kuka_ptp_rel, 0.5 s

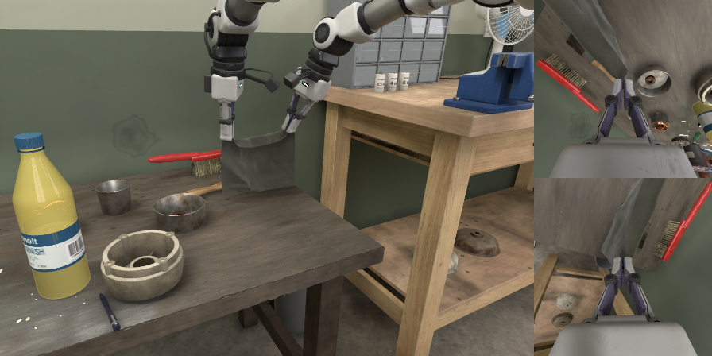R joints 103 -19 35 18 -45 -110, 785 26 189, 33 27 -91, 80 44 42, 2. L joints 103 -6 33 0 -60 -120, 788 185 187, 18 0 -98, -81 57 -15, 2. Torso joints 568. Camera 58 449 386, 83 -41 -37, -44 -90 0

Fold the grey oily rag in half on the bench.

R: PTP_REL {A1 0.01, A2 0.10, A3 0.03, A4 0.32, A5 0.30, A6 -0.44}
R: GRIP(4.4)
L: PTP_REL {A1 -0.21, A2 0.03, A3 -0.63, A4 -0.05, A5 -0.36, A6 0.00}
L: GRIP(5.1)
